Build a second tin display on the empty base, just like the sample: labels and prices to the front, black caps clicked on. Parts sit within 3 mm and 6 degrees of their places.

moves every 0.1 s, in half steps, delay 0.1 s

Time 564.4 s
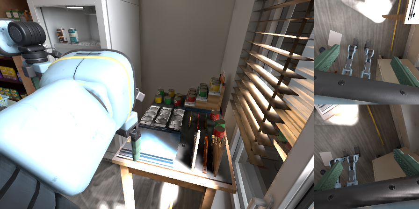C527 R473580332501600500587499451110e476522255 L396563384499600500588501452110e323524400

hold
R500494500 L500494500e503506505
R500482500e497482497 L498482499e509510510
R500466500503500499500e495466496 L499466497e511506510
R499452497e493454496 L499452497503500499500e513494506
R499442497e491446495 L499440497e513484500
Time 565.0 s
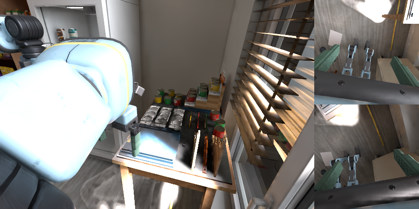C527 R473572332501600501587499451110e475515254 L396556384500600501588501452110e325525402

R499446497e490446499 L498444499e510478495
R500456500e492450499 L500458500e506476494
R500462500e492452497 L500464500e504474493
R500460500503500499500e492452497 L501460498e503474491
R498458499e491450497 L499458497503500499500e502472488
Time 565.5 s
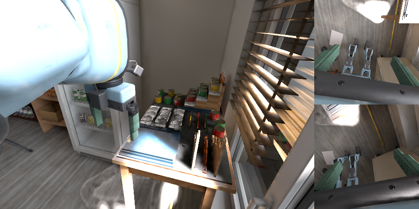C527 R473559331502600502587499451110e472502253 L395543384500600502588501452110e327518400

R498462499e492450499 L498462499e500474487
R500464500e491448503 L500464500500500500500e501476484
R502466501497500501500e488446504 L501468503e503480480
R501480503e490450509 L503482505497500501500e503488480
R503498505497500501500e496472511 L504500506495500503500e504502487
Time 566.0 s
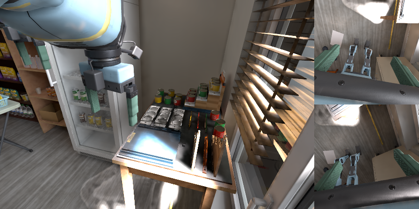C527 R473550331501600501587499451110e469488254 L395534384500600502588501452110e327512395

R503506503497500501500 L503508505e505510497
R502508501
hold
hold
hold
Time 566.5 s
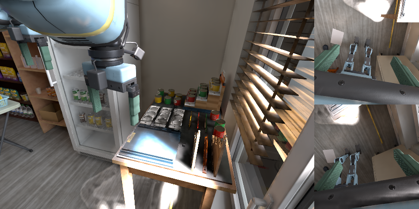C527 R473551332501600500587499451110e469487255 L396535384499600500588501452110e328513395

R501500498
R506502494500502500500
R515502486
R523506474501504498500
R530512461499506497500 L501498498
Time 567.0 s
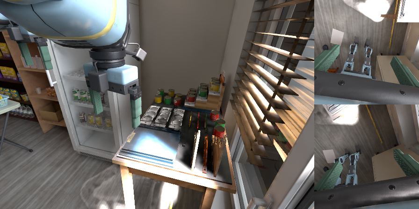C527 R476552329501600500587499450110e470489252 L396535384499600500588501452110e328513395

R534518455499508497500e517536457
R540524450499508497500e520548452
R540532444498508499500e520556448
R536542443497508501500e518562447
R529548444497508501500e517572449
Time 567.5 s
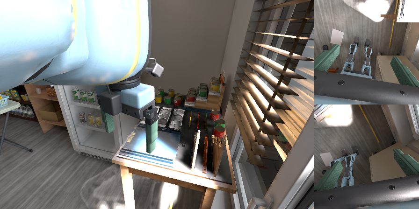C527 R486560315502600499583498444110e475502239 L396535384499600500588501452110e328513395

R523556449497506501500e516580453
R517562455497504501500e515590461
R508566465497502501500e512590470
R498570476497500501500e509594480
R491568489499498502500
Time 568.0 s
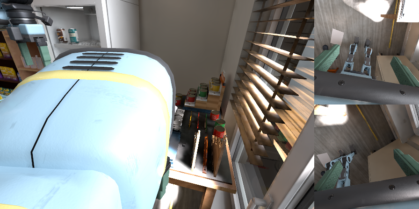C527 R490577304500600497581498441110e479527229 L396535384499600500588501452110e328513395

R484566499499494502500e504598499
R478560508500492500500e502592507
R473554516502492501500e499586515
R471548524502492501500e499580523
R471540528502492501500e497570527
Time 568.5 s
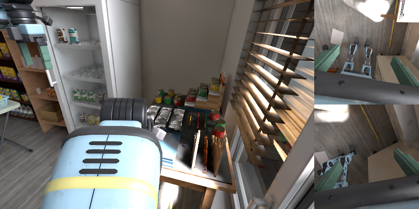C527 R483594307499600498585500447110e480551232 L396535384499600500588501452110e328513395

R473532529503492499500e497560528
R475524525503494499500e496550526
R478518522503494499500e497538522
R484510518e496526518
R488508511501498498500
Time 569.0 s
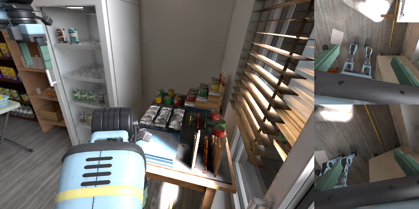C527 R477599313500600499587500451110e479564238 L396535384499600500588501452110e328513395

R496502507
R499502502500498500500
hold
hold
hold
B501501499
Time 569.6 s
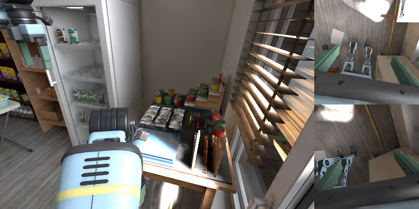C527 R477600314500600500588500452110e478564239 L396535384499600500588501452110e328513395

B504503495
B508506490
R499500502 B513510485
B517513481
B521516476
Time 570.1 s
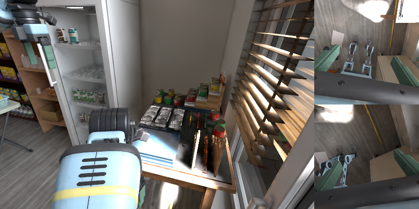C527 R477600314500600500586500448110e475564240 L399535388499600501585501448110e331513402

B525519471
B529521467
B533523463
B536526460
B539528456
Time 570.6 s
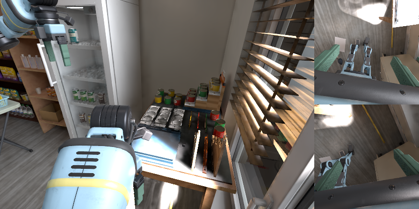C527 R477600317500600500578500438110e466564244 L410535401499600501578501437110e344513423

B542530453
B544532450
B546533447
B548534445
B550535444
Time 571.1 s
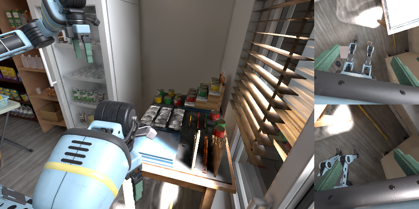C527 R478600322500600500565500424110e453564251 L428535416500600501565501424110e368513450

B552536443
B552536442
B552536441
B553536441
L501500498 B553537441
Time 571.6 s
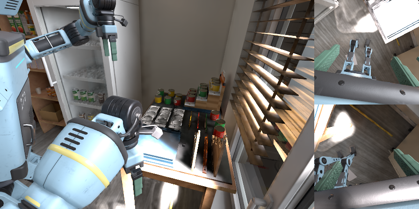C527 R481600326500600500545500411110e441564263 L455534431500600501544501410110e401513476

B551536442
B550535443
B549534445
B547533447
B545532449
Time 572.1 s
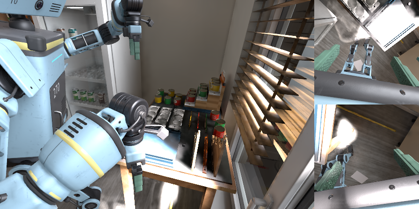C527 R484600330500600500527500404110e432564276 L478535437500600501527501404110e438513493

B543531452
B540529455
B536526458
B533524462
B530522466
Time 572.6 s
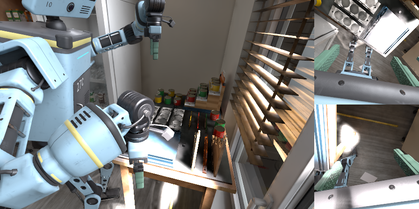C527 R487600332500600500511500401110e426564288 L499535439500600501510501401110e468513501

B526519470
B522516474
B518514479
B514511484
B510508489
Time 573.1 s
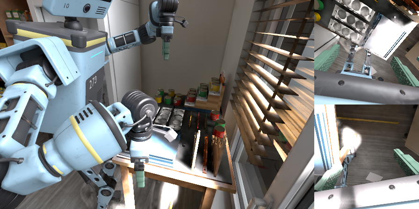C527 R489600333500600500502500400110e424564295 L510535438500600501501501400110e486513503

B505504493
hold
hold
hold
hold
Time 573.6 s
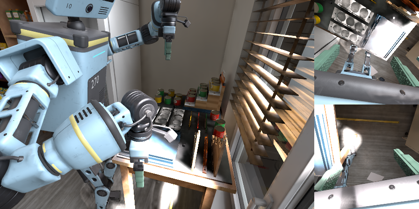C527 R488600333500600500500500400110e424564296 L511535438500600501500501400110e488513503

hold
R517496518500516500460e525506508 L506508527e494492530
R535494539500536500460e555512518 L511514554e487480563
R552490564500552500460e580516531 L520520585e476470589
R560488579500562500460e594516542 L523528602e466468601
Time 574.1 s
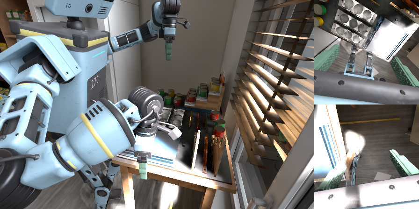C527 R495599340500600500477500403080e434567299 L513538448500600501500501400110e485509514

R567484584500568500460e598504548 L523526609498500499500e461470599
R568488580500572500460e594492548 L521526602e465494585
R571488572500572500472e587480548 L516520579e477510562
R572488568500572500500e581470548 L511514554
R573488565500572500500e574464550 L506508527
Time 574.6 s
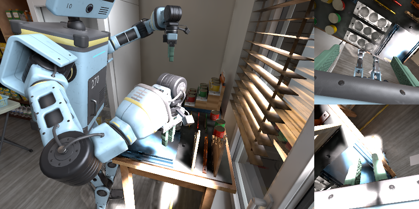C527 R514595361499600499422499437023e459564313 L518544472500600500500500400110e478508534

R577488560501572498500e569458551
R578488556501572498500e563452551
R576490549501570498500e557462557
R578488543501568498500e550476563
R573492539503564499500e545486566
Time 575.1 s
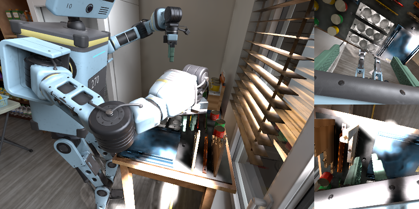C527 R535592375500600499400500499023e477553329 L518544473500600500500500400110e477508535

R558496530502552501500 L502502501
R540494518501536498500
R518498508501518498500
R506500502
hold
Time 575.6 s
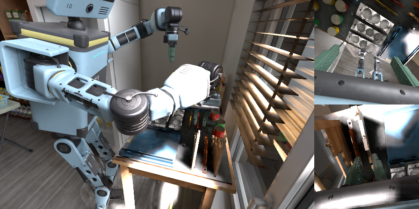C527 R544591380500600500404500527023e482552338 L519544473500600500500500400110e477508535

hold
R494522492498502499500
R491542484
R494554485500502500500
R498556493
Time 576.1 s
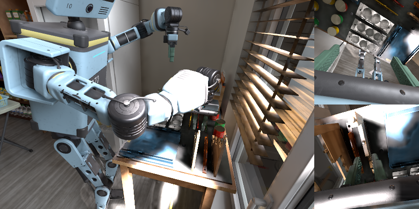C527 R543598378500600500404500528023e480556336 L519544473500600500500500400110e477508535

R498554499
R500548500
R500534500
R500520500
R500508500
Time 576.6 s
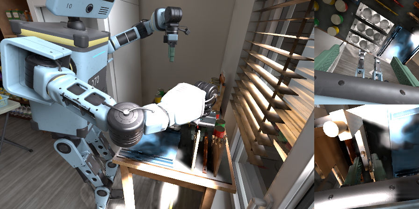C527 R543609377500600500404500528023e479561336 L519544473500600500500500400110e477508535

hold
hold
R500500500500500500477
hold
hold
hold
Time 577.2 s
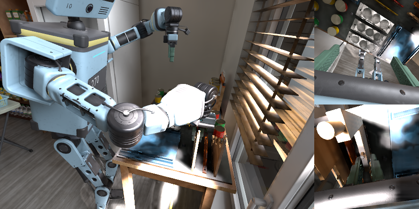C527 R543609377500600500404500528009e478561336 L519544473500600500500500400110e477508535

R500498500
R500488500
R500476500
R500462500
R500458500
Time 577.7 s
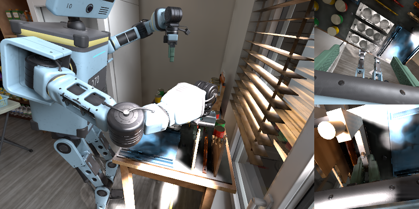C527 R543606377500600500404500528009e479559336 L519544473500600500500500400110e477508535

R500472500e503482497
hold
hold
hold
R487492519498484499500
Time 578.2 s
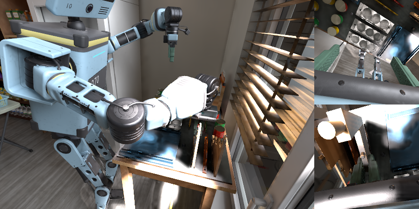C527 R543601377500600500404500528009e479557335 L519544473500600500500500400110e477508535

R474486540497464501500
R461482559497448503500
R453482571496436505500
R449484578496430507500e516488528
R449488578497430508500e518474527
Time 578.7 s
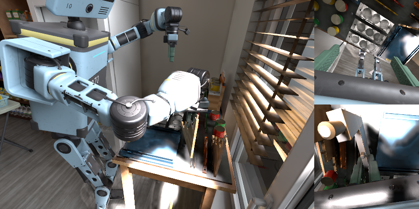C527 R534598391498600496401498485009e482556340 L519544473500600500500500400110e477508535

R446494579499430508500e519476532
R446498579499430508500e519478538
R449502578499430508500e519478544
R449506578499430508500e517486550
R449512576501432511500e514500553
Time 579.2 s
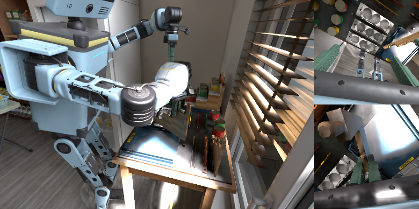C527 R520597412495600492432491428009e487550351 L519544473500600500500500400110e477508535

R453514571501438509500
R463512555502450507500
R475508538501466504500
R487504519501484504500
R496502505499494502500
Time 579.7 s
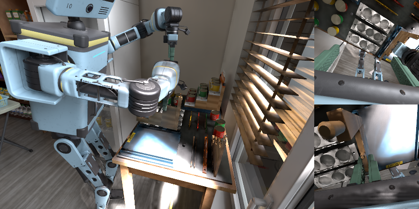C527 R510600428492599490472488405009e489551361 L519544473500600500500500400110e477508535

hold
hold
R500506500
R503512499
R504516499500502500500
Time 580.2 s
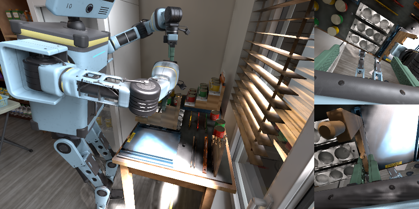C527 R510601428492599489473487405009e489552361 L519544473500600500500500400110e477508535

R507514498
R508510501
R512504502
R514504503500500500500
R515504501
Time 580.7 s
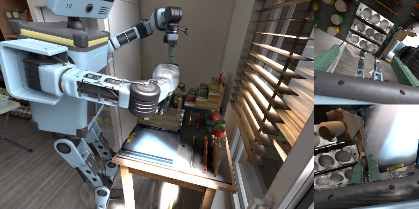C527 R513604428492599489472487405009e489553362 L518544473500600500500500400110e477508535

R511502497504500499500
R509500492509500497500
R506502487513500494500
R503502484515500494500
R500506487511500493500
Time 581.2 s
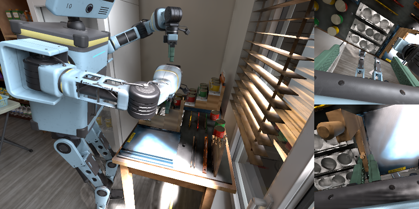C527 R515604425494600495472494404009e488554356 L518544473500600500500500400110e477508535

R497512491506500489500
R492516497501500490500
R491516501501500492500
R493510502499500496500
hold
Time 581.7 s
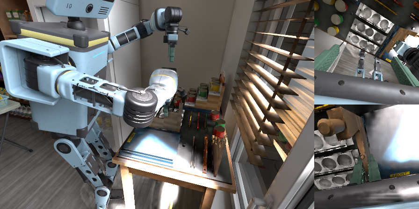C527 R513608424501600499472500404009e486556352 L519544473500600500500500400110e477508535

hold
R498504499499500502519
hold
hold
hold
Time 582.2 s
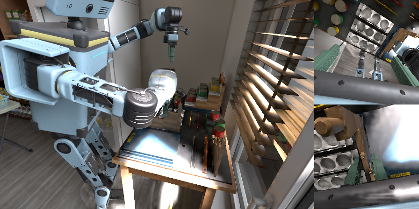C527 R513608424501600499472499404028e486557353 L519544473500600500500500400110e477508535

R500494500
R500460500e505474497
R503426497501502498500
R509430486501510498500
R515458469499522502500
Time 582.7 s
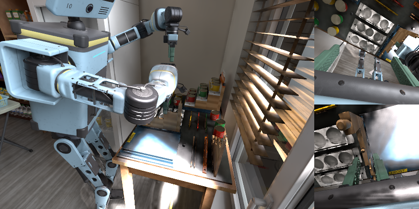C527 R513596423502600499469500405028e487550351 L518544473500600500500500400110e477508535

R532466441499542502500
R551462416500560500496
R568464405502570501500
R577474403502574501500
R586490407500574500500e491484472
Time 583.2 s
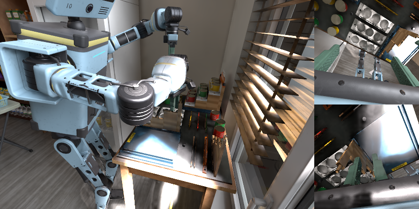C527 R525588404500600500429500430024e484547340 L518544473500600500500500400110e477508535

R591502410498574499500e497486489
R596514416500576500500e503494505
R596522422500574500500
R587528436500564500500
R577532448498556499500
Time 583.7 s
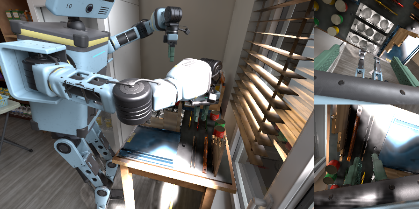C527 R550590381499600500400499492024e485545343 L519544473500600500500500400110e477508535

R569530458499548497500e520490553
R558526467499538497500e519488557
R542520476499526497500
R520514490
R507504498499502497500
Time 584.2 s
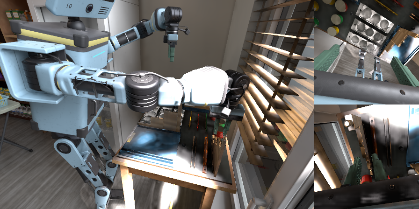C527 R564597371499600501404499528024e489543356 L519544473500600500500500400110e477508535

hold
hold
hold
R499522502
R499542502
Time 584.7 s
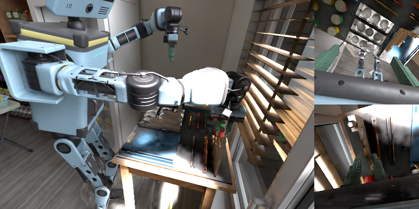C527 R565598371500600500404500528024e489544355 L519544473500600500500500400110e477508535

R500550500
R502542501
R499532502
R499518502500500500500
R500508500
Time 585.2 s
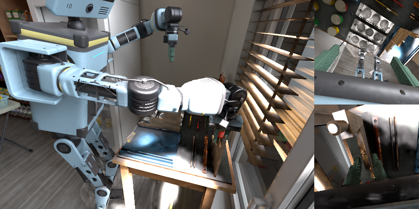C527 R565608371500600500404500528024e489549357 L519544473500600500500500400110e477508535

hold
hold
R500500500500500500476
hold
hold
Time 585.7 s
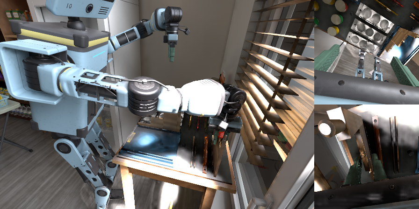C527 R565609371500600500404500528009e489549358 L519544473500600500500500400110e477508535

hold
R500498500
R500488500
R500476500
R500464500
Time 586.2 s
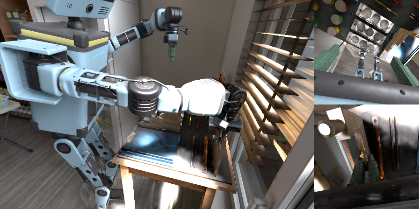C527 R565607371500600500404500528009e489548357 L519544473500600500500500400110e477508535

R500460500
R500470500
hold
hold
hold
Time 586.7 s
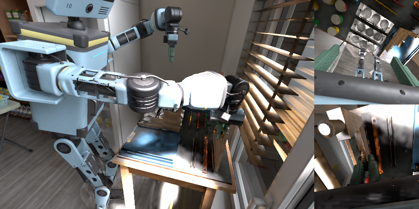C527 R565601371500600500404500528009e489546356 L519544473500600500500500400110e477508535

R487472496502490501500
R472448490502478501500
R453444490504466499500e477484418
R435456499506456500500e469490411
R419466502506448500500
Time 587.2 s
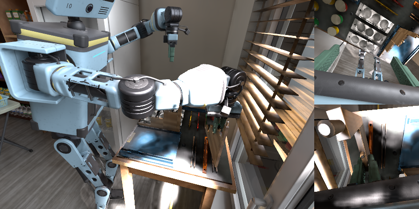C527 R555591370500600502400500505009e484543340 L519544473500600500500500400110e477508535

R405476506504442499500
R394484507504438499500
R382492507506432500500
R372502505507426498500e439508423
R369514507507422498500e436508428
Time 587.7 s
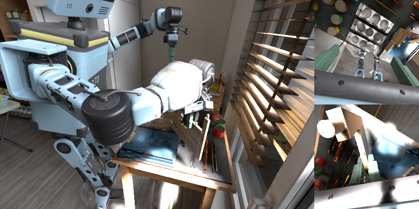C527 R526587372500600507415504447009e470546318 L519544473500600500500500400110e477508535

R372530505507422498500e432512437
R379542502508426496500e431516443
R392548500508432494500e434516451 L500500500
R418546500508446496500e449514464
R448530499505464497500
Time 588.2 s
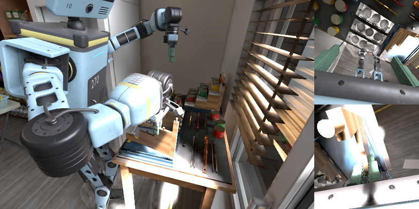C527 R497598373499599512464511408009e453549304 L518544473500600500500500400110e477508535

R477514501503482499500
hold
R500500500
hold
hold
R501508498
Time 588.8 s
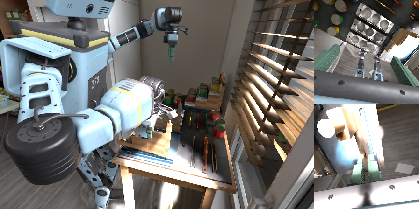C527 R494600373498599513471512405009e451550302 L519544473500600500500500400110e477508535

R503516497
R505518497
R505514497
R508510496
R509506492
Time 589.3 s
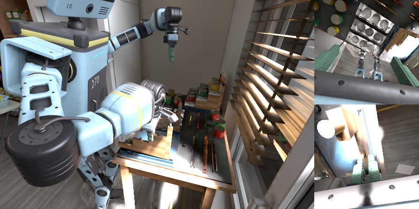C527 R495603372499599513471512405009e450551302 L518544473500600500500500400110e477508535

R510506491
R510504491499500504500
R512504496494500504500
R515502501491500503500
R513502506487500502500
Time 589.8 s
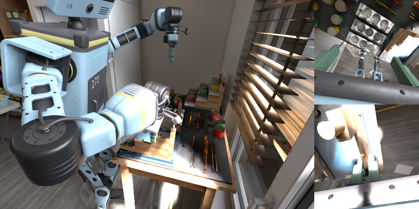C527 R498604371497599511472509405009e453551304 L519544473500600500500500400110e477508535

R511504510484500503500
R507506511485500499500
R501510509489500494500
R494514506494500492500
R490518505498500493500
